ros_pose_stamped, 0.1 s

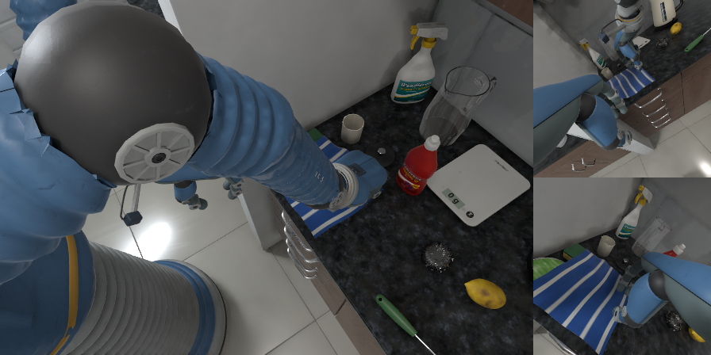R 786 -201 64, -3 0 -100, 98 19 -3, 45, tips 27 41 196, 42 111 199, 11 112 198, -18 65 104. L 503 -44 129, -1 1 -100, -100 5 1, 51, tips 27 -36 197, 41 -113 200, 11 -114 199, -18 -65 106. Camera 488 -458 865, 17 46 -87, 85 -52 -10
right_pose: {position: {x: 0.7865, y: -0.2007, z: 0.0638}, orientation: {x: -0.638, y: -0.770, z: 0.010, w: 0.009}}
right_gripper: {position: 0.0450}
right_thumb: {thumb_x: 0.0274, thumb_y: 0.0406, thumb_z: 0.1964}
right_index: {index_x: 0.0415, index_y: 0.1108, index_z: 0.1986}
right_middle: {middle_x: 0.0109, middle_y: 0.1122, middle_z: 0.1980}
right_ring: {ring_x: -0.0183, ring_y: 0.0648, ring_z: 0.1036}
left_pose: {position: {x: 0.5026, y: -0.0440, z: 0.1285}, orientation: {x: 0.689, y: -0.725, z: -0.007, w: 0.001}}
left_gripper: {position: 0.0514}
left_thumb: {thumb_x: 0.0268, thumb_y: -0.0365, thumb_z: 0.1974}
left_index: {index_x: 0.0412, index_y: -0.1134, index_z: 0.1996}
left_middle: {middle_x: 0.0107, middle_y: -0.1142, middle_z: 0.1991}
left_ring: {ring_x: -0.0184, ring_y: -0.0648, ring_z: 0.1057}

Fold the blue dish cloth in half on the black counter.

right_pose: {position: {x: 0.7884, y: -0.1987, z: 0.0619}, orientation: {x: -0.638, y: -0.770, z: 0.003, w: 0.002}}
right_gripper: {position: 0.0563}
right_thumb: {thumb_x: 0.0264, thumb_y: 0.0342, thumb_z: 0.1980}
right_index: {index_x: 0.0416, index_y: 0.1154, index_z: 0.2000}
right_middle: {middle_x: 0.0109, middle_y: 0.1154, middle_z: 0.1993}
right_ring: {ring_x: -0.0183, ring_y: 0.0647, ring_z: 0.1066}
left_pose: {position: {x: 0.5044, y: -0.0447, z: 0.1289}, orientation: {x: 0.689, y: -0.725, z: -0.001, w: 0.000}}
left_gripper: {position: 0.0563}
left_thumb: {thumb_x: 0.0265, thumb_y: -0.0334, thumb_z: 0.1984}
left_index: {index_x: 0.0413, index_y: -0.1156, index_z: 0.2002}
left_middle: {middle_x: 0.0106, middle_y: -0.1158, middle_z: 0.2001}
left_ring: {ring_x: -0.0184, ring_y: -0.0650, ring_z: 0.1069}
